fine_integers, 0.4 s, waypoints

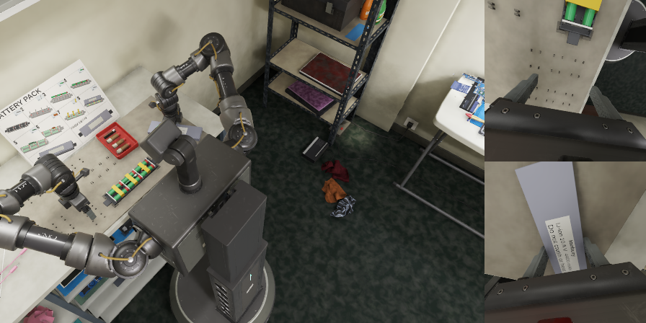R 464 -291 883, 0 0 -100, 47 -88 0, 65. L 437 215 954, 0 0 -100, -100 3 0, 100. Base. Camera -391 322 2172, 33 -43 -84, -79 -61 0
46361,-29053,88323,30462,7655,10,6511,43662,21500,95434,-21808,22569,-41,10023,0,0,0

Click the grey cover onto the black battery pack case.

46282,-28287,92948,30481,7592,23,5550,43619,21507,95441,-21903,22639,41,10023,0,1,11
